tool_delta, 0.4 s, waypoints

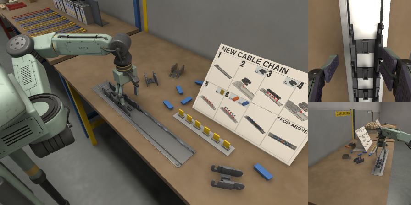R -133 570 671, 0 100 1, -77 0 -64, 70. Base. Camera 643, -2 67 74, 100 4 0

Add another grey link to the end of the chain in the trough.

R431358493500500539510
